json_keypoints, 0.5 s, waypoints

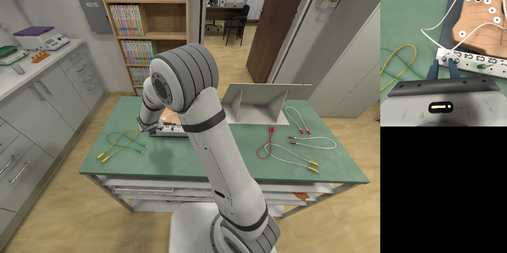R 541 349 83, 56 14 -82, 24 -97 0, 24. Base. Head 0 48. Camera 3 150 690, 67 0 -74, 0 -100 0
{"arm": {"points": [474.1, 332.2, 180.6, 536.2, 370.2, 82.7, 546.7, 327.0, 82.7]}, "base": [0.0, 0.0, 0.000], "head": [-0.001, 0.838]}

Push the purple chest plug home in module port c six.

{"arm": {"points": [483.1, 334.1, 169.1, 545.3, 372.4, 71.3, 555.8, 329.2, 71.2]}, "base": [0.2, 0.0, 0.000]}
